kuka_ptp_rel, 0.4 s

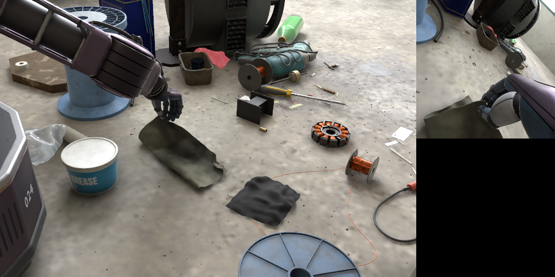R joints -16 61 -7 87 26 -38 54, 385 -493 81, 3 -2 -100, 85 -52 4, 0, tips 15 40 101, 18 51 105, 3 47 104, -11 45 103, -23 47 92. Torso joints 16. Camera -585 -496 636, 84 -10 -54, -11 -99 2

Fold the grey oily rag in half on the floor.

PTP_REL {A1 19.10, A2 -3.61, A3 -19.16, A4 -22.95, A5 18.76, A6 14.56, A7 -24.32}
SET_middle({middle_x -0.3, middle_y -1.0, middle_z 0.3})
